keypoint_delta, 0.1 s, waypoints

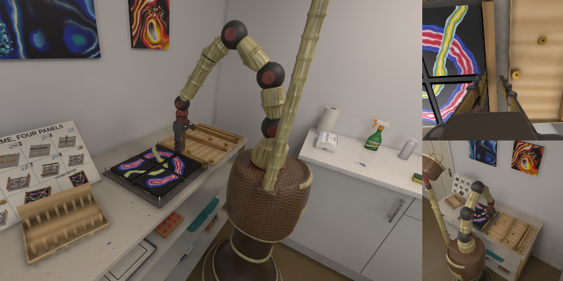R -121 589 1038, 1 100 0, 52 0 86, 31. Base. Camera 1515, 5 45 89, 99 -10 0

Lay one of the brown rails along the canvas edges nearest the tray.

R520480519497500498503500506 B500500500
